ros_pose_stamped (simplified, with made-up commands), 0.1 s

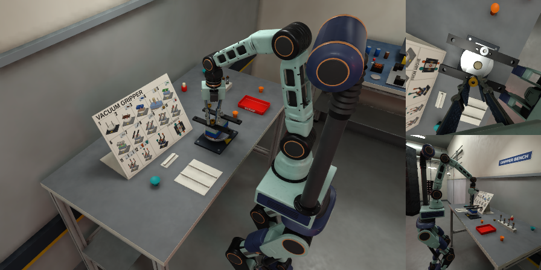R 421 -56 997, 0 0 -100, -81 -59 0, 23. Base. Camera -143 887 1857, 41 -63 -65, -84 -55 0
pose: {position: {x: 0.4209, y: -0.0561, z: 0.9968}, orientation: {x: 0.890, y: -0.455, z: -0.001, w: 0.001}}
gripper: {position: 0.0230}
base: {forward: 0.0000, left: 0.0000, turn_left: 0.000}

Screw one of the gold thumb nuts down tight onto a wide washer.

pose: {position: {x: 0.4213, y: -0.0559, z: 0.9968}, orientation: {x: 0.756, y: -0.655, z: -0.001, w: 0.000}}
gripper: {position: 0.0005}
base: {forward: 0.0000, left: -0.0002, turn_left: 0.000}
